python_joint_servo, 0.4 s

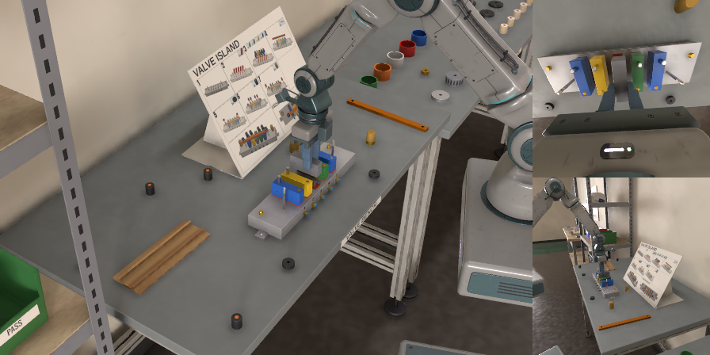R joints 4 39 -14 110 16 32 -8, 524 -122 102, 0 -1 -100, -34 -94 1, 21. Torso joints 601. Base. Camera 297 1271 1148, 18 -77 -62, -97 -23 0
arm.servo_j([0.064, 0.687, -0.242, 1.926, 0.275, 0.561, -0.137])
arm.gripper.move(0.021)
torso.move(0.601)
base.move(0.000, 0.000, 0.000)

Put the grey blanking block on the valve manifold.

arm.servo_j([0.069, 0.702, -0.235, 1.926, 0.280, 0.545, -0.139])
arm.gripper.move(0.000)
